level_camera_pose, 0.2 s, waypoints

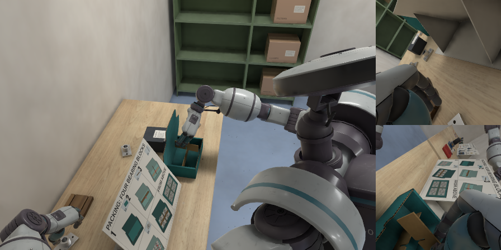R -38 900 1021, -43 90 8, -26 -4 -96, 0, tips 21 47 152, 29 64 154, 6 65 154. L -439 914 568, -28 95 17, -51 0 -86, 54, tips 21 -21 153, 29 -96 154, 6 -95 155. Base. Camera 1018, -1 61 79, 100 1 0
R491725505457590508474496404000t500500500i500500500m500500500 L390728392472595517449500414054t500500500i500500500m500500500 B500500500

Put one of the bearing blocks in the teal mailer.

R490725505458590508474496403000t500516495i500489496m501496499 L390729392472595517449500414054t500498500i500501500m500501500
